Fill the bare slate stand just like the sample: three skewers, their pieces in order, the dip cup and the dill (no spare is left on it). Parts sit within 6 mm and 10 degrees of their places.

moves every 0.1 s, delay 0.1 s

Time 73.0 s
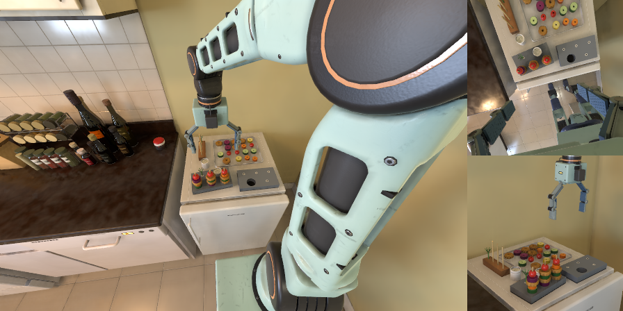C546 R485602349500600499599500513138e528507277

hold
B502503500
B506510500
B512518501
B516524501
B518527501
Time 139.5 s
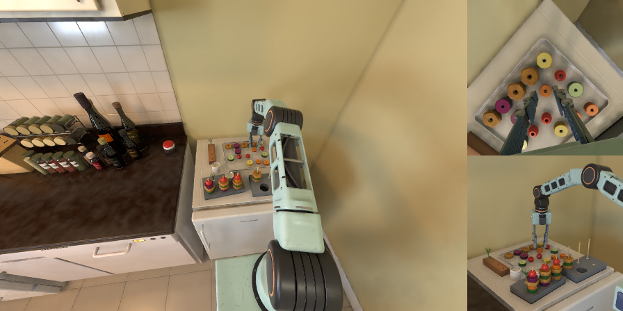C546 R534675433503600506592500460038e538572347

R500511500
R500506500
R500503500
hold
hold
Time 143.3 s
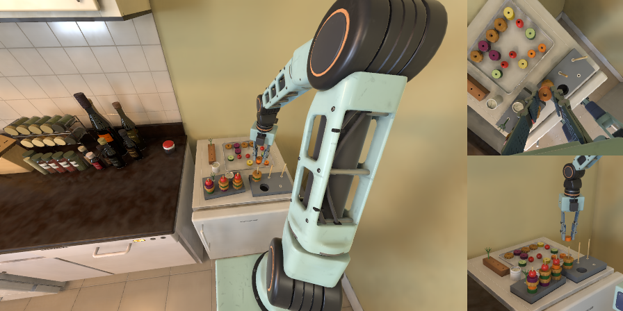C546 R532639374503600506592500461029e538515301

R498507492
R499508495
R500509497
R500509499
R500509500
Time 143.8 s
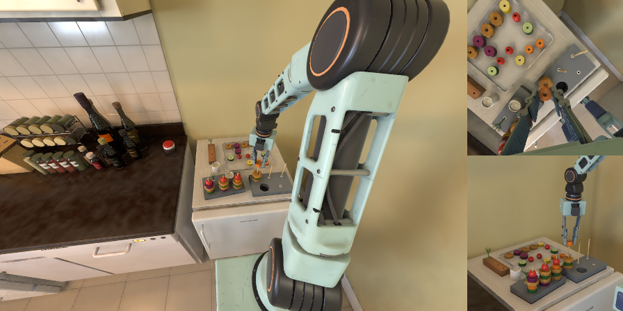C546 R531644371503600506592500461029e538515302

R500511500
R500515500
R501520501
R501523500e505509514
R500523500
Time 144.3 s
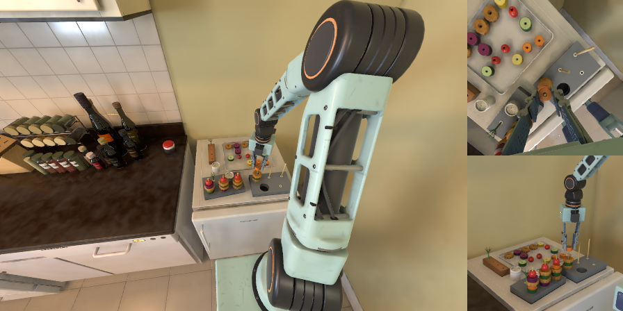C546 R531652371503600506592500461029e539519308

R501518500
R500513500
R500506500
R500502500
hold
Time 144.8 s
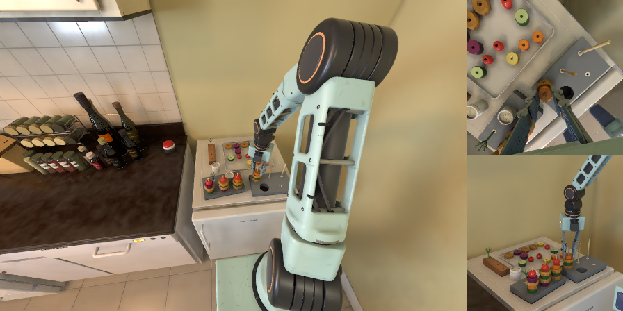C546 R531659371502600506592500461029e539521311

hold
R500501500500500500514
R500501500500500500509
hold
hold
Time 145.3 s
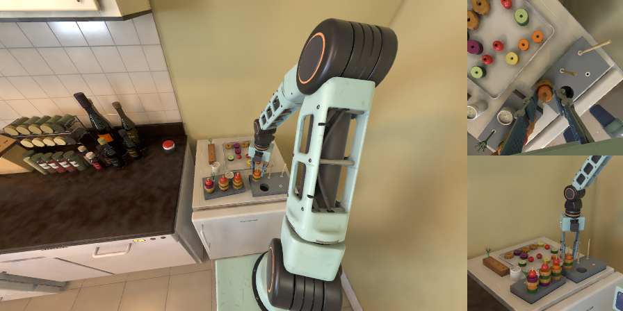C546 R531659371502600506592500461039e539521311

hold
hold
R500492500
R500483500
R500473500
R500467501
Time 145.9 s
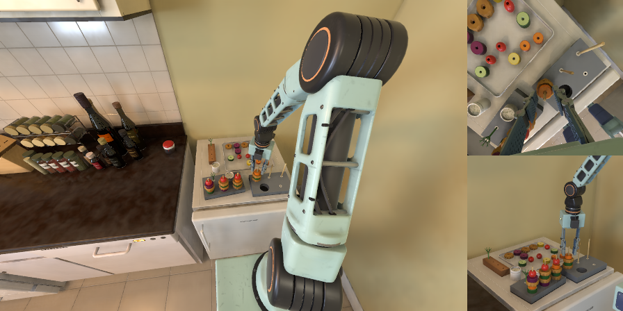C546 R531650371503600506592500461039e539518307

R499470505
R498479512
R496491525499500501500
R494503536
R492514544498500500500
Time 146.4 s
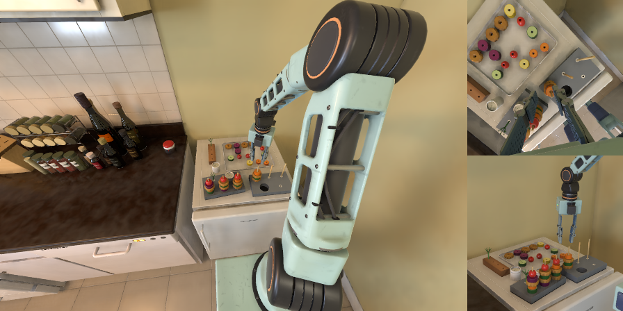C546 R529644384502600505592500461039e539520309

R491521547498500500500
R492526547498500501500
R493527545499500501503
R493529543500500501500
R493529539500500501497
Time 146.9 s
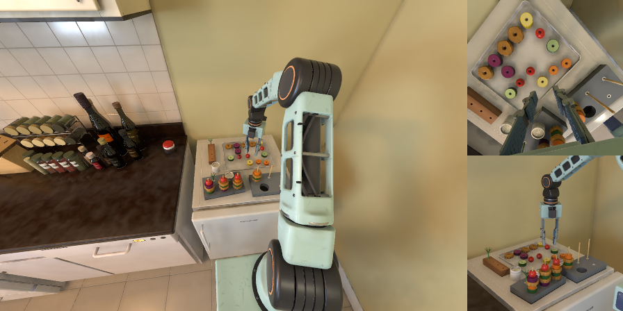C546 R525657406500600500592500461042e538541332

R494527532
R496523524
R498516514501500500500
R499510507
R499505503
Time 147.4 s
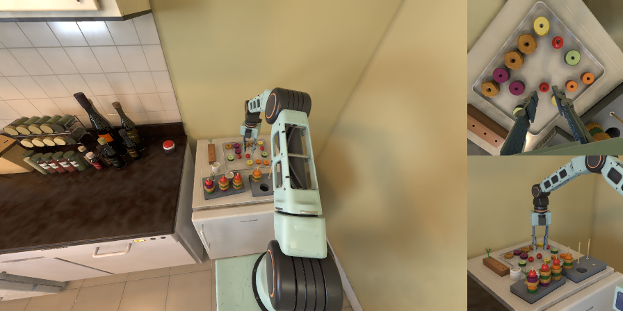C546 R523669417500600499592500461037e536556341

hold
hold
hold
R501502500
R501506501
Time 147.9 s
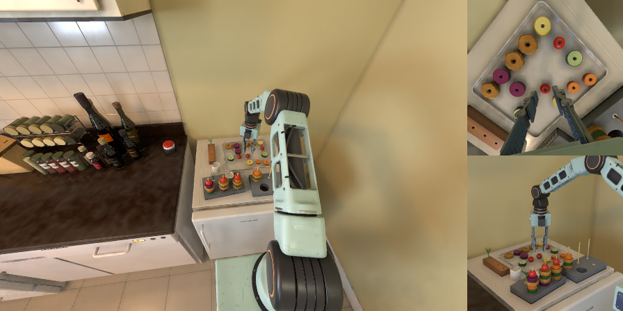C546 R523669418500600500592500461037e536556341

R500510500
R500513500
R500515500
R500515500
R500511500
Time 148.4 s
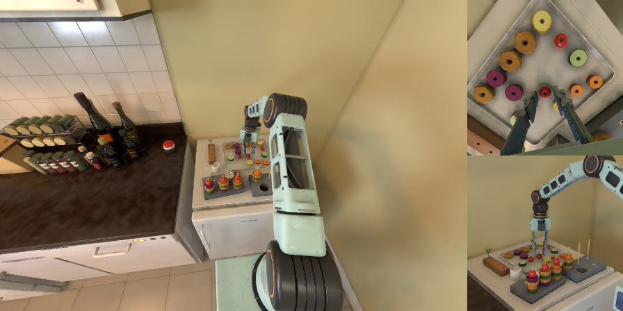C546 R523676418500600500592500461037e535560343

R500507500
hold
hold
R501500500500500500487
hold
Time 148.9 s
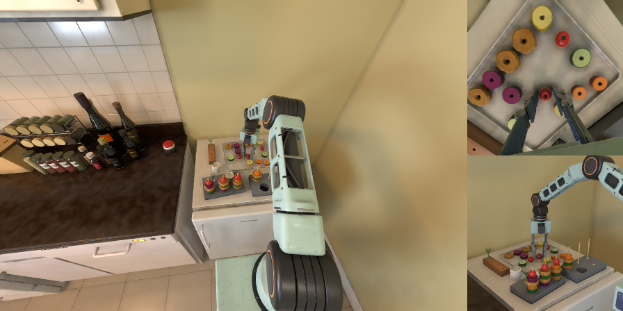C546 R523678418500600500592500461031e535562343

R500500500
hold
hold
hold
R500492500500500500496e505496498
R501482498
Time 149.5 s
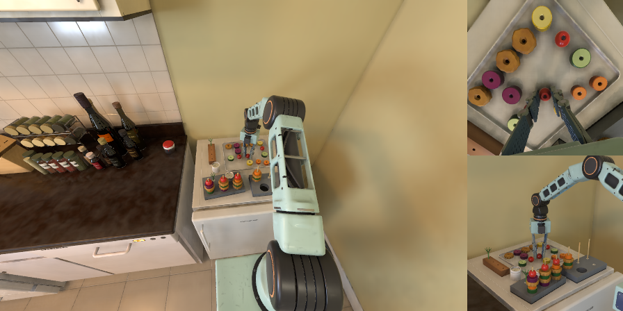C546 R523677418500600500592500461028e536561343

R503470489
R504463479
R507459470
R509463462
R509466458
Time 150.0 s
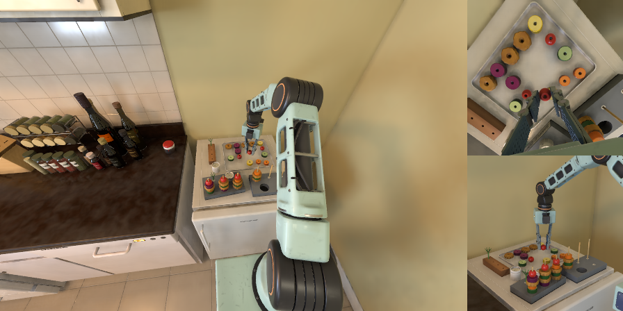C546 R526657405500600501592501461028e539540331

R510468456
R510471455
R510474456
R509479462
R507483470
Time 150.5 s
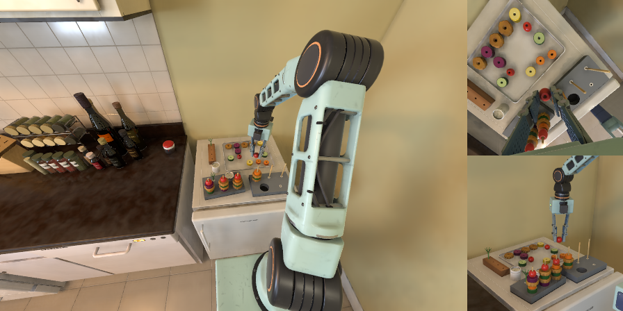C546 R532642382500600501592500461028e541521310

R505489479
R503494487
R501498494
hold
hold
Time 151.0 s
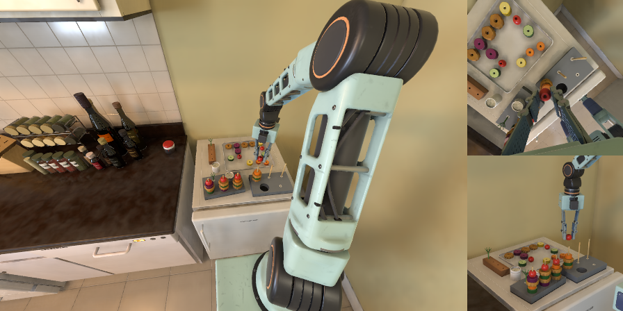C546 R533639376500600500592500461028e541517304

hold
R499500498
R498501495
R496503493
R495505492
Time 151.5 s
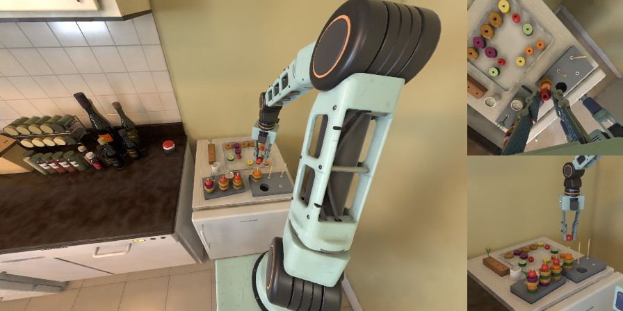C546 R532640374500600500592500461028e541517303

R496507493
R498508496
R499508498
R500509499
R500510500
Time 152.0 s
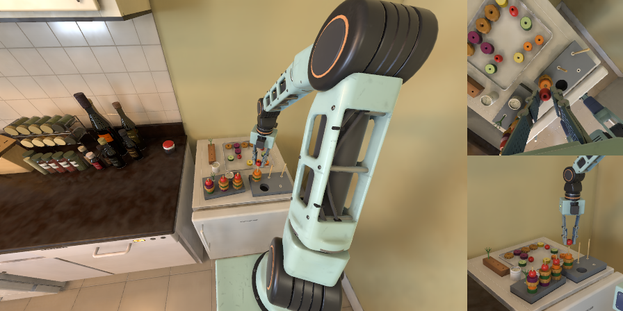C546 R531644372500600500592500461028e540517304

R500511500
R501512500
R501514501
R501516500
R500516500
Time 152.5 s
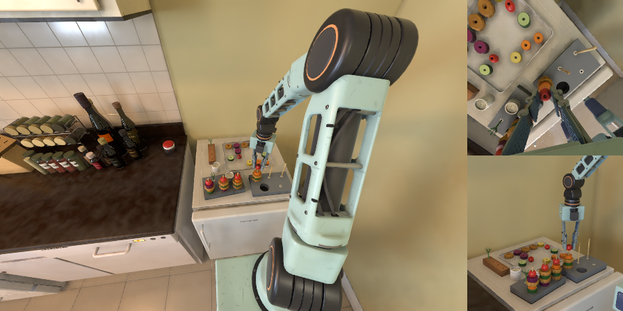C546 R532652372500600500592500461028e541520309

R500512500
R500509500
hold
hold
hold
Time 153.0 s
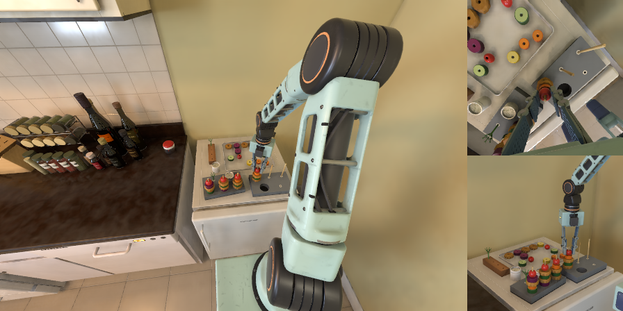C546 R531655372500600500592500461028e541521311

R500501500500500500515
R500501500500500500510
hold
hold
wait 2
R500493501
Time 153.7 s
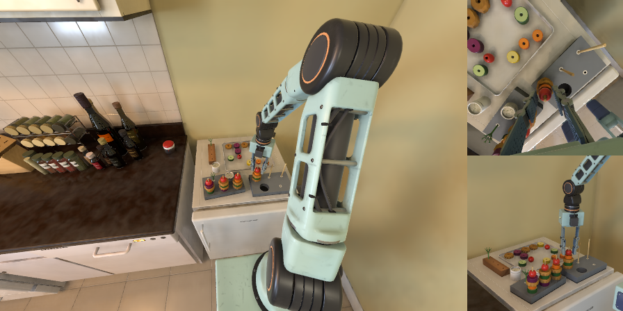C546 R531655372500600500592500461038e541521311

R500484501e504495492
R500475501
R499471503
R495475511
R491482522
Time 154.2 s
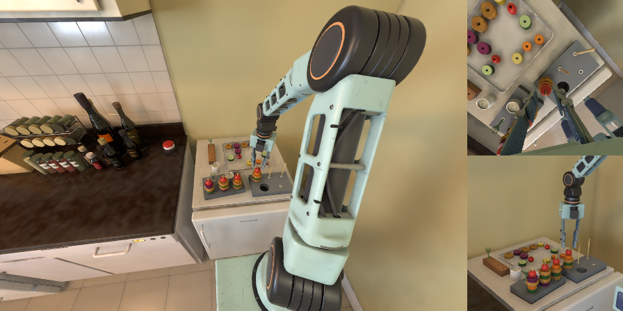C546 R531643374500600500592500461038e541518306

R486494533
R483504541499500500511
R482512545
R482516546
R482520543
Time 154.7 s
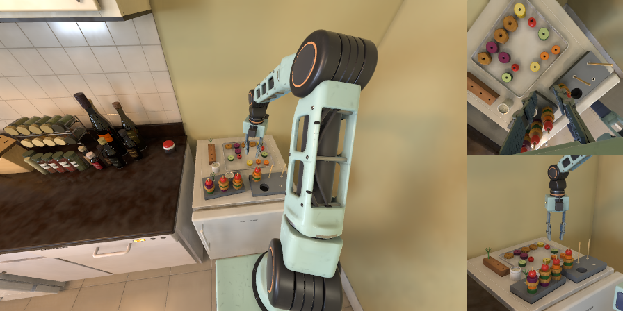C546 R523644393500600498592499461049e538531322

R482522543
R482524543
R483526542
R484527539
R485527536
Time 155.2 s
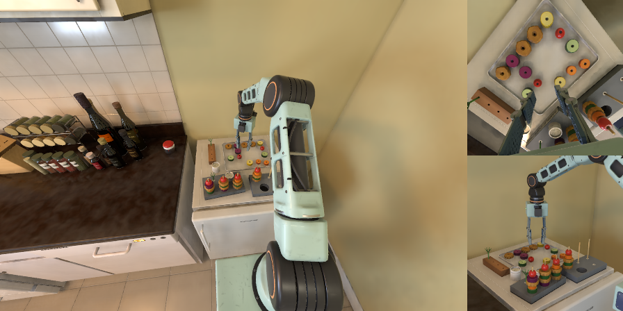C546 R512659419500600498592499461049e530555340

R488524529
R492520522
R495514514
R498510507
R499505503
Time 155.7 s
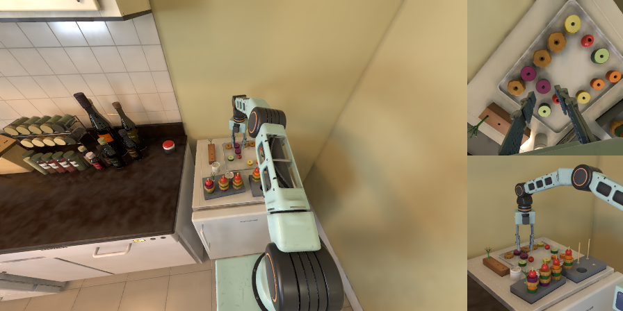C546 R508669429500600498592499460049e525573347

hold
hold
hold
R500503500
R500506500
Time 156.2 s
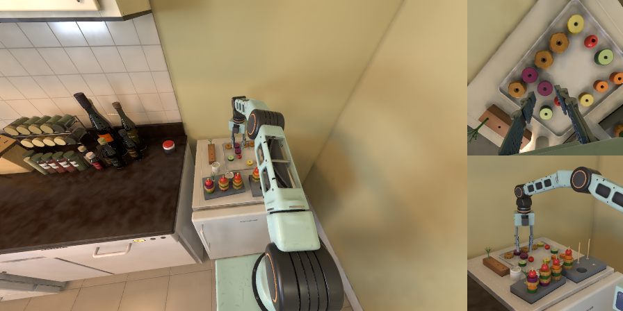C546 R508669429500600499592500461049e525573347

R500510500
R500513500
R500515500
R500514501
R499511500
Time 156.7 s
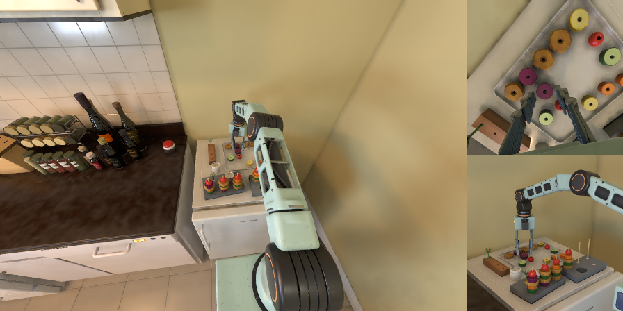C546 R508675429500600499592500461049e525578348

R499507500
R500502500
hold
R501500500501500500487
R500500500
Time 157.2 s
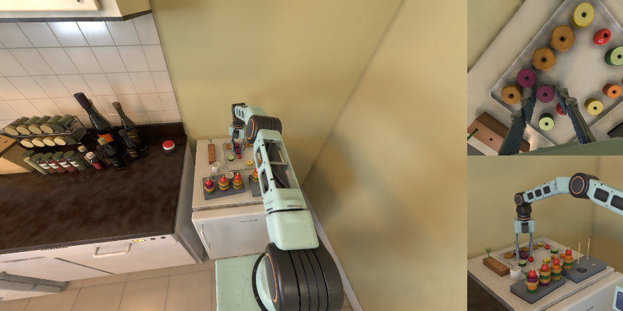C546 R508678429500600500592500461048e525578348

hold
hold
hold
hold
R500493500500500500495
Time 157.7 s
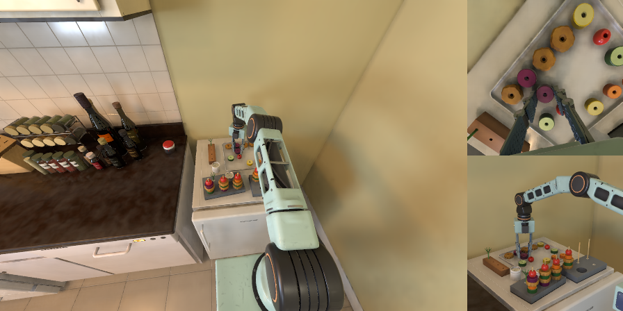C546 R508678429500600500592500461039e525578348

R501484499
R505472494500502500500
R511464488499504501500
R518462479499506501500
R524466472499508500500e520451480
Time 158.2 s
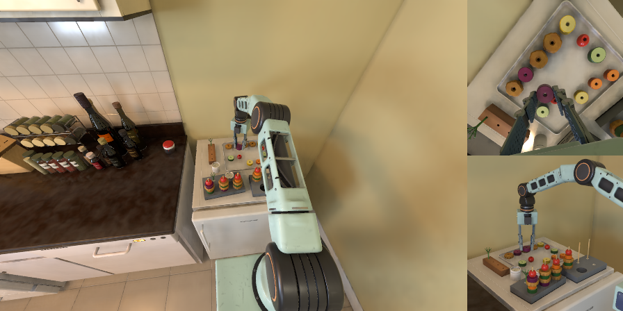C546 R514661422499600500589501454039e529561343

R527470468499509500500
R529473465499509500500
R531476464499509500500
R532479463499509500500
R533482463499509500500
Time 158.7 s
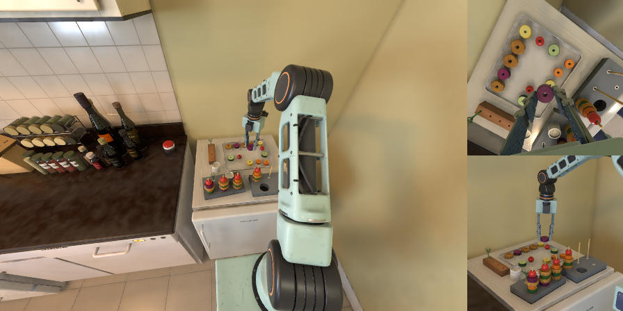C546 R528648405499600501581501441039e539536327

R532483463498509500500
R531485464498508500500
R530487465499507500500
R526489470499506500500
R520492477499504500500
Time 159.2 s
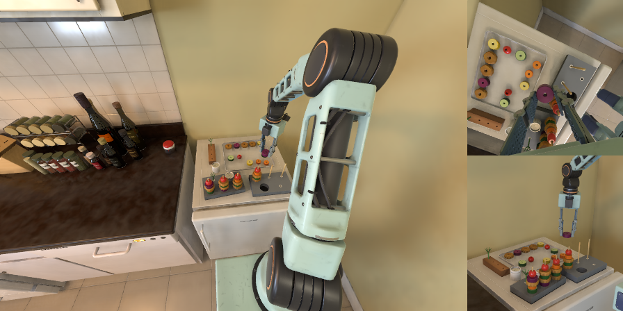C546 R546640385499600500571501429039e544522312

R513495485499502499500
R508497491
R504499496
hold
hold
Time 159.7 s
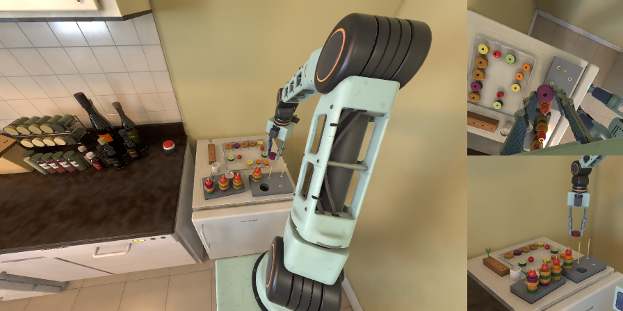C546 R549639381500600500570500429039e545520308

hold
R500500496
R500501491
R500503486
R500505484
R500506487
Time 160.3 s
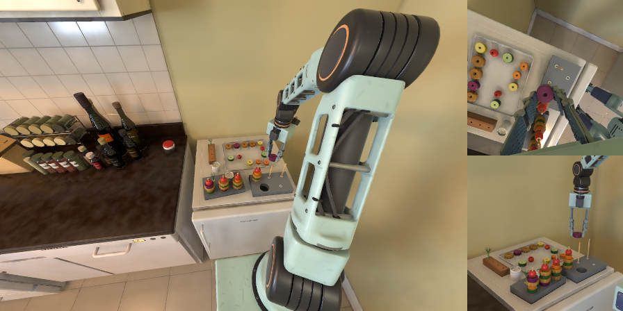C546 R549640376500600500570500429039e544518305

R500507492
R500508496
R500509499
R499510500
R500512500
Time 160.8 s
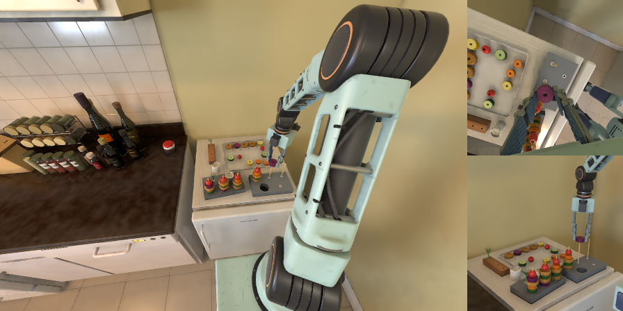C546 R549644374500600500570500429039e545519306

R500516500e506506508
R500521500
R500526500
R500528500
R500528500
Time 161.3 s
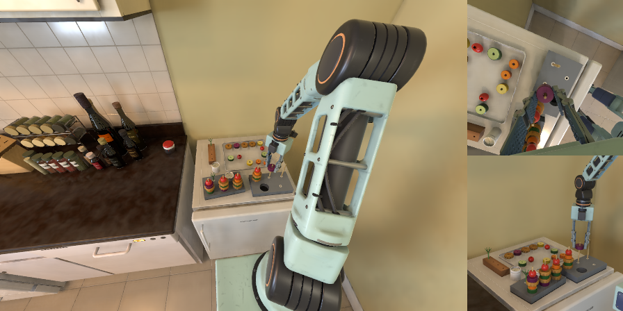C546 R549657374500600499570500429039e547523313

R500527500
R500525500
R500522500
R500516500
R500511500
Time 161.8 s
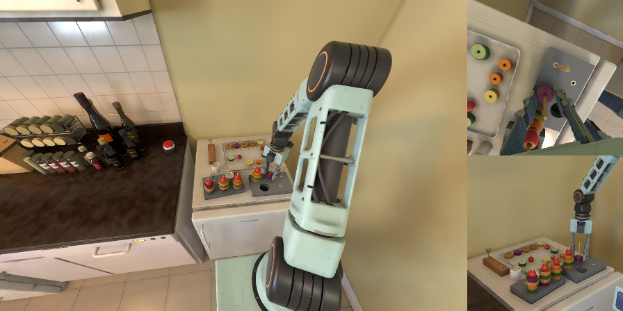C546 R549670374500600500570500429039e548530320

R500505500
hold
hold
R500501500500500500514
R500501500500500500509
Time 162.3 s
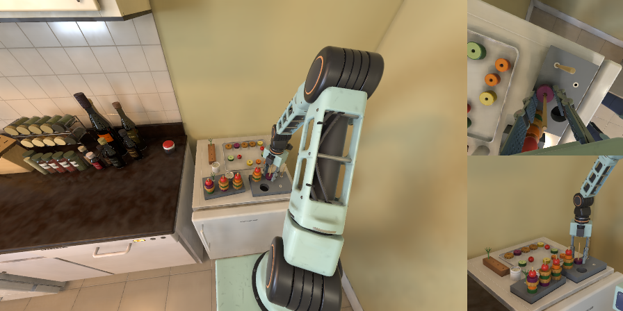C546 R549671374500600500570500429042e548530321

hold
hold
hold
hold
hold
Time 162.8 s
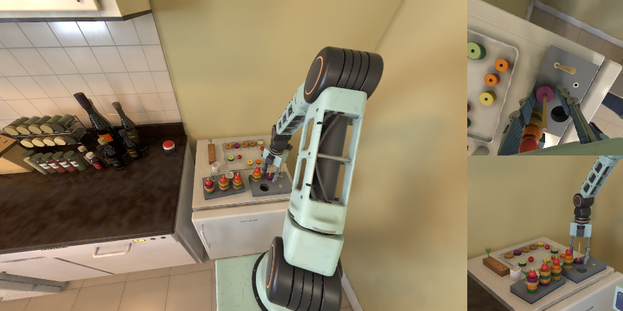C546 R549671374500600500570500429050e548531321

hold
hold
R500492500
R500483500
R500470500
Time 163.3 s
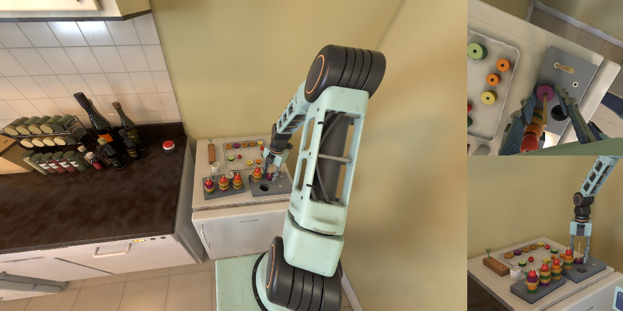C546 R549668374500600500570500429048e548528319

R500459500
R500453501
R498453503500500500500
R495461511501499499500
R491470521501499498500
